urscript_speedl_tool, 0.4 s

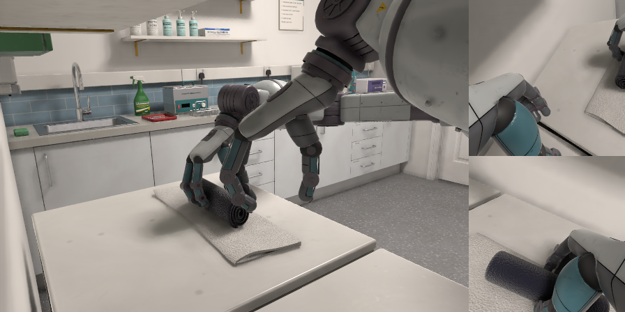R -56 300 766, 10 98 -18, -84 -1 -54, 46, tips 21 24 153, 30 90 154, 6 91 154. L 56 181 471, 7 100 0, 100 -7 -3, 60, tips 21 -18 153, 30 -98 155, 5 -98 155. Camera 1200, -1 26 97, 100 3 0

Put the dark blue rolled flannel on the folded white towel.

speedl(in_tool([0.000, 0.000, 0.000, 0.00, 0.00, 0.00]), a=5) # right
rq_move(148) # right
set_thumb([-0.001, -0.029, 0.004]) # right
set_index([0.000, 0.017, 0.003]) # right
set_middle([0.000, 0.016, 0.003]) # right
speedl(in_tool([0.000, 0.000, 0.000, 0.00, 0.00, 0.00]), a=5) # left
rq_move(125) # left
set_thumb([0.000, 0.000, 0.000]) # left
set_index([0.000, 0.000, 0.000]) # left
set_middle([0.000, 0.000, 0.000]) # left
